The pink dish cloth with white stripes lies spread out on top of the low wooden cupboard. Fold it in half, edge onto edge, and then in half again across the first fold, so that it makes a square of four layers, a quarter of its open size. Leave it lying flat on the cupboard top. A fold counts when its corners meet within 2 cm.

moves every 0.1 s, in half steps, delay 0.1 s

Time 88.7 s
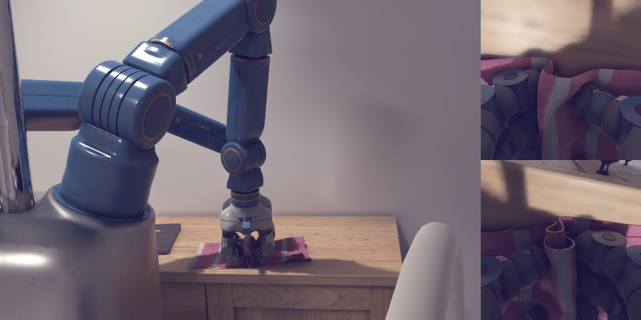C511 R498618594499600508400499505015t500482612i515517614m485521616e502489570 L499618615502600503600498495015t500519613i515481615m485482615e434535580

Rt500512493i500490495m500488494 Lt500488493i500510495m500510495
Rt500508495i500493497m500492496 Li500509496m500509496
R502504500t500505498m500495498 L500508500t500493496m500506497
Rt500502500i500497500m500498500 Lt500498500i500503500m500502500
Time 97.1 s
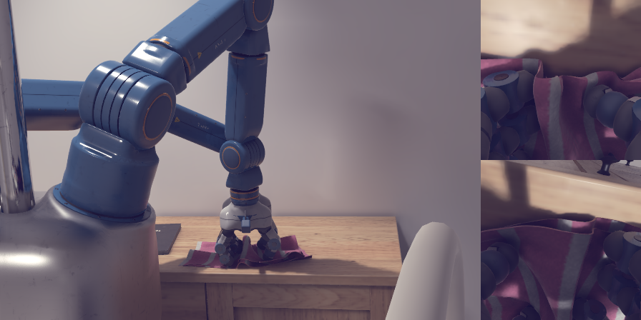C511 R498617594500600507400500505064t500455616i515541617m485542618e501488571 L499618615502600503600498495030t500528613i515475615m484475615e434534580

Rt500498500i501512500 Lt500503502
R500504502t500503500i501510500 Lt500503502
R500506502t500504501i501500501m500498500 L500508498i500498501
Rt500507501i502493501m500494500
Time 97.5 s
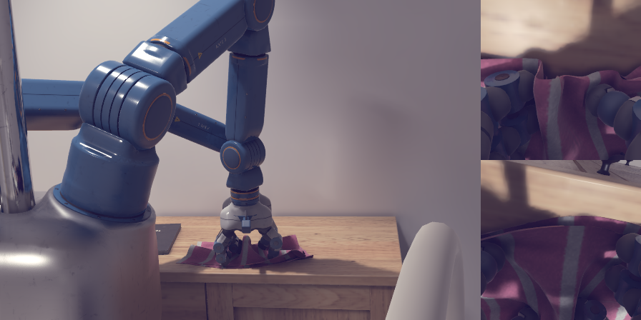C511 R498617594500600507400499506077t500448615i514548617m485546617e501488571 L499618615502600503600498495032t500530614i515475616m484475616e434534580

Rt500511499i502488500m500490499
Rt500511499i502488500
Rt500508499
Ri501492500m500496500
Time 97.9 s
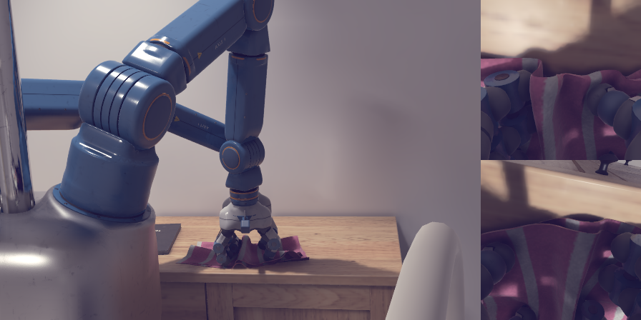C511 R497617594500600507400499506062t500457616i514544617m485540617e501488571 L499618615503600503600497495032t500530615i515475616m484475616e434534581

Rt500503500i501493500m500496500
Rt500501500
Rm500498500
hold
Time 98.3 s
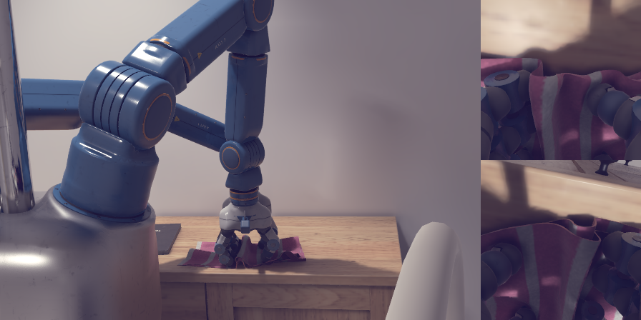C511 R497617594500600507400499506053t500460615i515538616m485535617e501489571 L499618615503600503600497495032t500530615i515475616m484475616e434534581

hold
Ri500499501m500500501
Rt500500501 L500508498i500498501m501498501
R504506501500500502500t500499501m500501501 L500502498t500506501i500494502m501494502
R504506501501500504500 L500496500t500511501i500487502m501487502
L500484502t500513501i500484501m500483501
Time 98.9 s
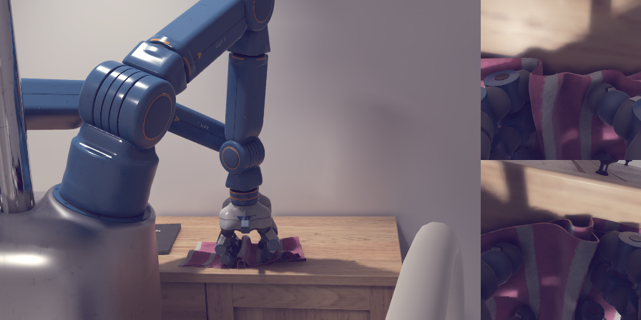C511 R497617594499600507400499506053t500460615i515536617m485535617e502489570 L499617614503600503600498495034t500531615i515474616m485475616e434534581

R502506502t500499501 L501472504i500484500m500484500
Rt500499500i500499500m500499499 L499466506t500506500i500490500m500490500
L501470506
Ri500499500m500499500 L501478504i500498500m500498500
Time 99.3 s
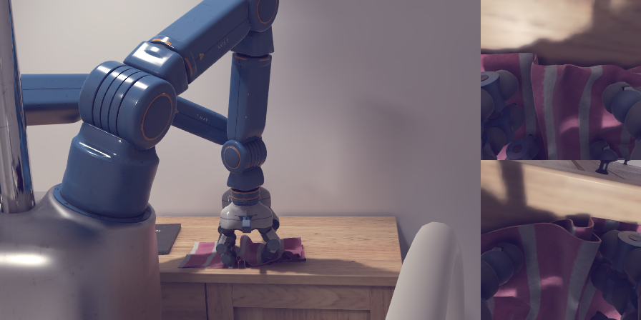C511 R498617595499600507400498506052t500461616i515536617m485535617e503489569 L499612615502600503600498495061t500543616i515459618m485459618e433529582

L501488504
hold
hold
hold
